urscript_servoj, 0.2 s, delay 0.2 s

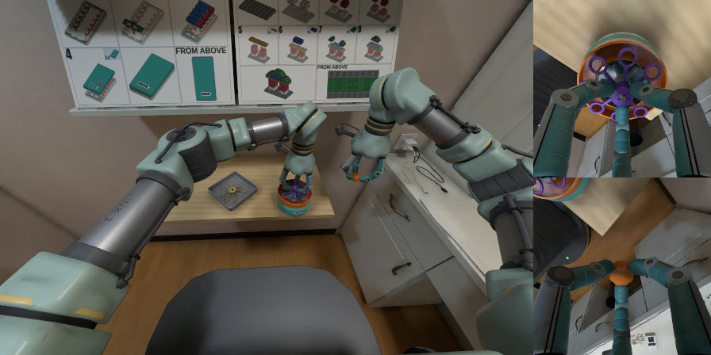R joints 80 48 -59 101 152 -153 -167, 488 -297 160, -1 0 -100, 22 -98 0, 23, tips 0 -20 145, 16 9 145, -18 10 145. L joints 90 -8 -87 65 -128 112 16, 512 -124 89, 0 0 -100, 94 -35 0, 23, tips 0 19 146, 17 -9 146, -17 -9 146. Torso joints 293. Base. Head -3 44. Camera 109 -7 532, 71 -3 -70, -5 -100 0
servoj([1.3951, 0.8428, -1.0326, 1.7711, 2.6504, -2.6644, -2.9233]) # right
rq_move(214) # right
set_thumb([0.000, -0.020, 0.145]) # right
set_index([0.016, 0.009, 0.145]) # right
set_middle([-0.018, 0.010, 0.145]) # right
servoj([1.5696, -0.1421, -1.5271, 1.1361, -2.2400, 1.9632, 0.2754]) # left
rq_move(214) # left
set_thumb([0.000, 0.019, 0.146]) # left
set_index([0.017, -0.009, 0.146]) # left
set_middle([-0.017, -0.009, 0.146]) # left
set_torso([0.293])
set_base([0.000, 0.000, 0.0000])
set_head([-0.0490, 0.7688])

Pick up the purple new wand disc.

servoj([1.3954, 0.8419, -1.0330, 1.7700, 2.6503, -2.6647, -2.9234]) # right
rq_move(240) # right
set_thumb([-0.001, -0.007, 0.139]) # right
set_index([0.000, -0.001, 0.136]) # right
set_middle([0.001, -0.001, 0.134]) # right
servoj([1.5658, -0.1419, -1.5289, 1.1332, -2.2405, 1.9590, 0.2747]) # left
rq_move(241) # left
set_thumb([0.000, 0.011, 0.142]) # left
set_index([0.004, -0.002, 0.139]) # left
set_middle([-0.006, -0.004, 0.141]) # left
set_base([0.000, 0.000, 0.0004])
